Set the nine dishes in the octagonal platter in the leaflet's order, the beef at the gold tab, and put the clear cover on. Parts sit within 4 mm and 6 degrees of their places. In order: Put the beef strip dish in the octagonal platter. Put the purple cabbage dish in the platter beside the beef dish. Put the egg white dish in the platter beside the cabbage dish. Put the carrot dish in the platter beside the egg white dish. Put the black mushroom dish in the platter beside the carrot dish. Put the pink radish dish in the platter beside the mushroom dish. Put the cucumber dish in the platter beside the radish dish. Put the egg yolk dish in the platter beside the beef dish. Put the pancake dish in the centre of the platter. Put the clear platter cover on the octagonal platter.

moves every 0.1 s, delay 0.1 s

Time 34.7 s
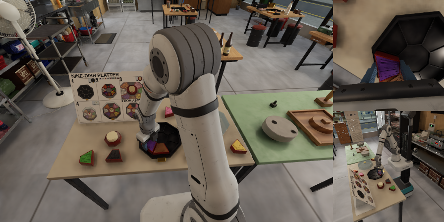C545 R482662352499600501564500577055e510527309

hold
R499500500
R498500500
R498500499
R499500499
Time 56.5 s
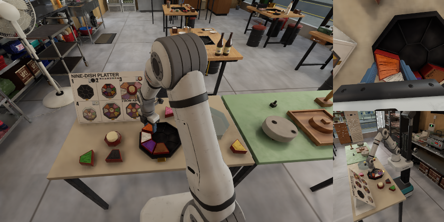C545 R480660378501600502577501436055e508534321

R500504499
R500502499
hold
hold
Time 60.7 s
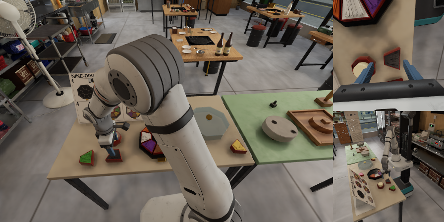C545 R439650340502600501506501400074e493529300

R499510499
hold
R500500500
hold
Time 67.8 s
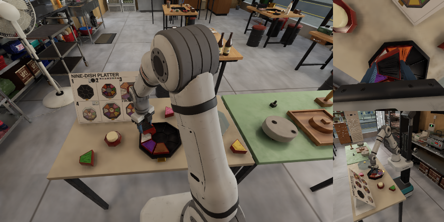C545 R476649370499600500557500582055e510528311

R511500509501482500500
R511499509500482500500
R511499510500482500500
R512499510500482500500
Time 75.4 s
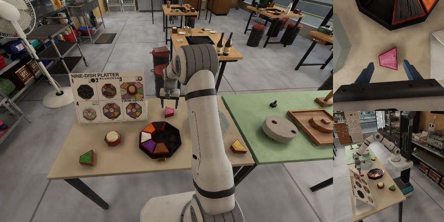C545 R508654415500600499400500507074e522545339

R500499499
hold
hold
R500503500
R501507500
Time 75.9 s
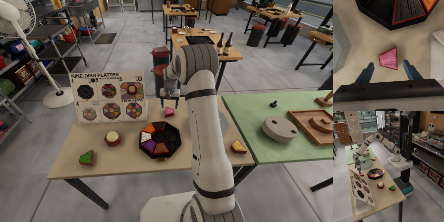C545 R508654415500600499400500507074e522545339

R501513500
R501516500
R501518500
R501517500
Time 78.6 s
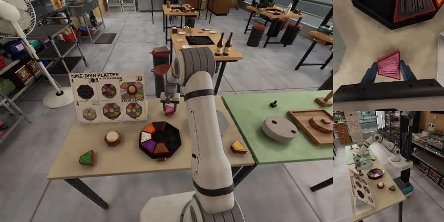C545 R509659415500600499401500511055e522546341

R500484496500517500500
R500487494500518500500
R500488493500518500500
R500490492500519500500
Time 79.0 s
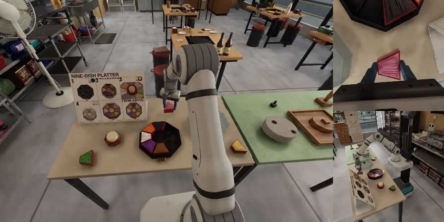C545 R509653413500600499406500534055e522543337

R499493490500519500500
R499495489500518500500
R499496490500518500500
R499498490499518500500
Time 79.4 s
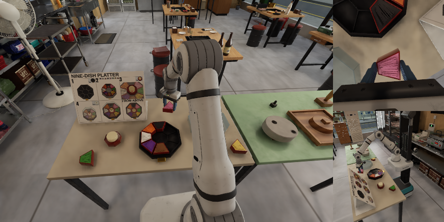C545 R508650409500600499419500558055e523539334

R499499490499518500500
R499499490500518500500
R499499490500519500500
R499499490500519500500
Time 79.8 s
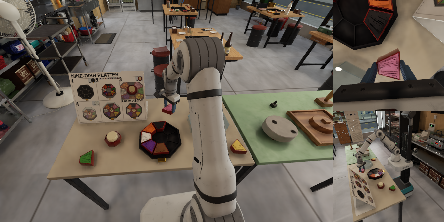C545 R508650405499600499437500578055e522537331

R499500490500518500500
R499500490500518500500
R500500490500518500500
R500499490500518500500
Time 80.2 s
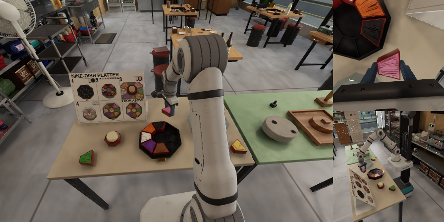C545 R507650401499600499460500592055e522536329

R500499490500518500500
R499499490500519500500
R499499490499519500500
R499499490500518500500
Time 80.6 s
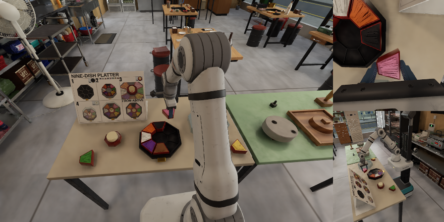C545 R507650397499600500486500599055e523534326

R500499490500518500500
R499499489500518500500
R499500489499518500500
R498500489500518500500
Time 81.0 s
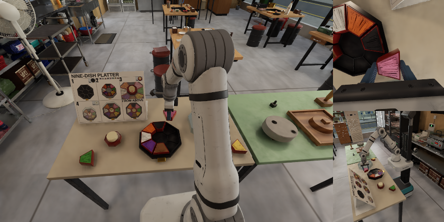C545 R506650392499600500512501599055e522532324

R499500489500519500500
R499499487500519500500
R499500487500518500500
R499500486500518500500
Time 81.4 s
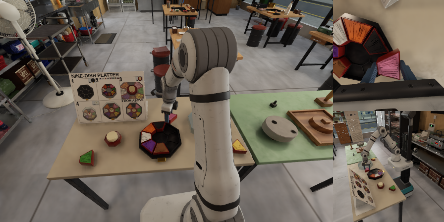C545 R506650387499600500538501592055e522530320

R499500486500518500500
R499502485499517500500
R499504486499514500500
R499509490500508500500
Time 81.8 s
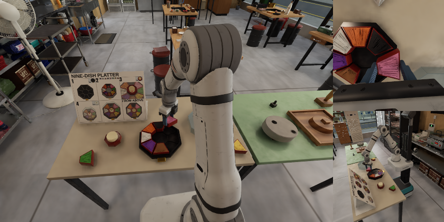C545 R505651382499600500560501580055e522528318

R499512494500503500500
R499509498
hold
R500500500
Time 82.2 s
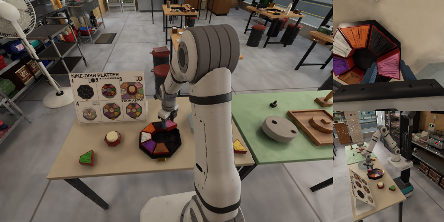C545 R505655380499600500564501577055e522529319

hold
hold
R500501499
R500503499
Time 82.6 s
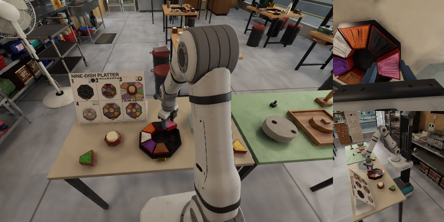C545 R505655380499600500564501577055e522529319

R500505499
R500506500
R500507500
R500508500501500500500
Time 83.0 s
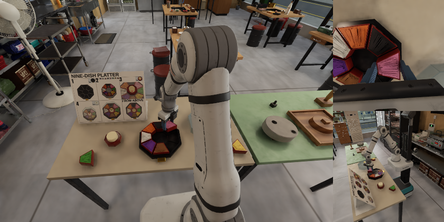C545 R505657380499600500564501577055e521530321

R501508500
R501507500
R500505500
R500503500
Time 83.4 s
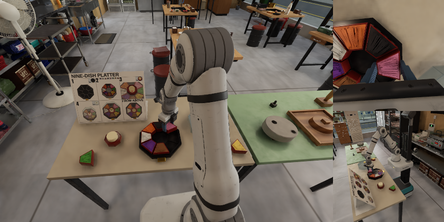C545 R505660380499600501564500577055e521531322

hold
R500500500
hold
hold
hold
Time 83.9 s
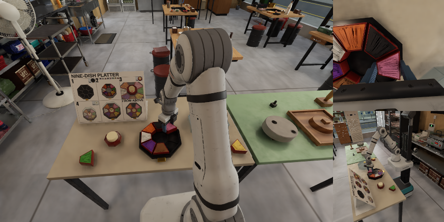C545 R505661380499600501564500577055e521532323

R499500500
hold
R499501500
R500502500
R500503500
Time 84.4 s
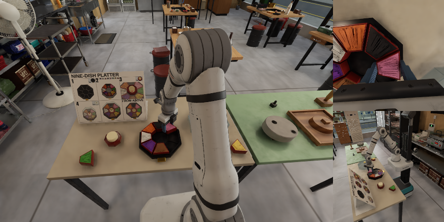C545 R505662380499600501564500577055e520532323

R501503500
R501503500
R500502500
hold
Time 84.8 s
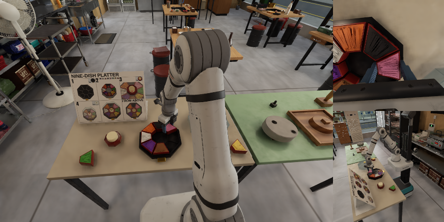C545 R505663380499600501564500577055e520532324

hold
hold
R500500500500500500515
R500500500500500500510
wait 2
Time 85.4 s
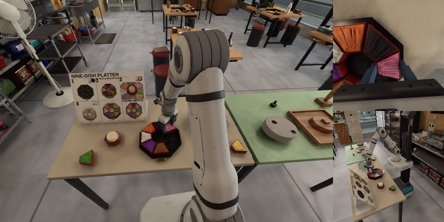C545 R505663380499600501564500577065e520533324

hold
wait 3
R500492500
R500483500
R498473499
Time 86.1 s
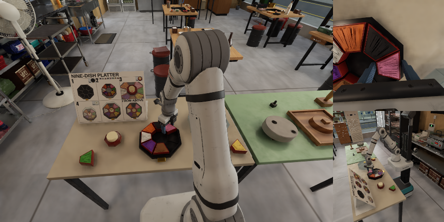C545 R505661380499600501564500577065e521531322

R494469496
R480472491500502499500
R467479485500503499500
R458489482500504500500
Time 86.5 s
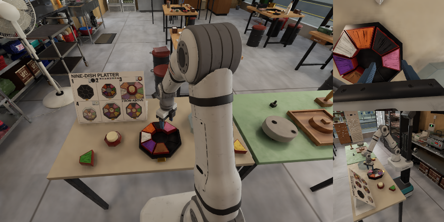C545 R499650377499600501565500576065e519526314

R456496481500505500509
R455500480499507500500
R454501480499507501500
R455500480500508501500
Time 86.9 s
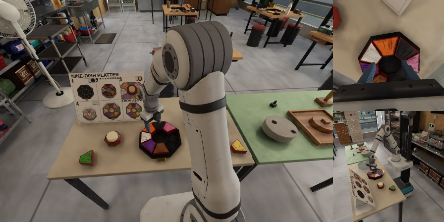C545 R481648369500600501571499570073e512526310

R456499480500509501500
R455499479500509500500
R455500478500509500500
R455500478500509501500
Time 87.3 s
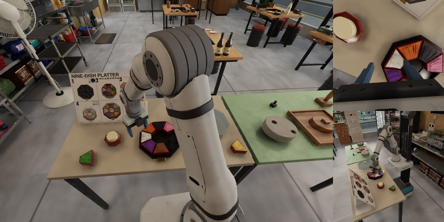C545 R462648361500600501579499561074e504528307

R455500479499509501500
R456500480499509501500
R457500481500509500500
R457500480500509501500
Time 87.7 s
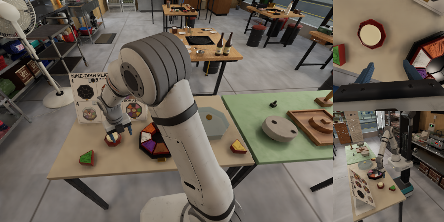C545 R443648352500600501587500549074e495530304

R455500479500509501500
R455500479500509500500
R456500479500508500500
R457500480499507501500
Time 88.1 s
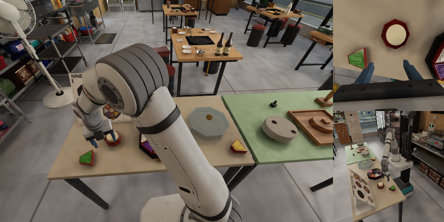C545 R425648344500600501593499538074e485535302

R458500481499506501500
R461503483500505501500
R466507485500504500500
R478511491
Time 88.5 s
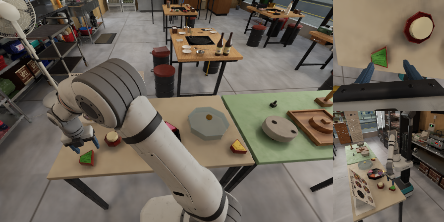C545 R408649336500600501595500530074e476540300

R490514496
R498511499500500501500
hold
hold
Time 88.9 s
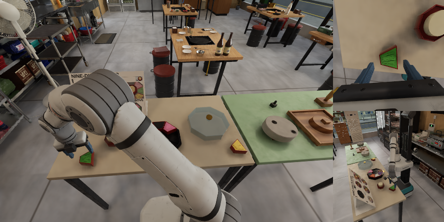C545 R404653334500600501596500529074e473543300

hold
R501504500
R501509499
R501514499
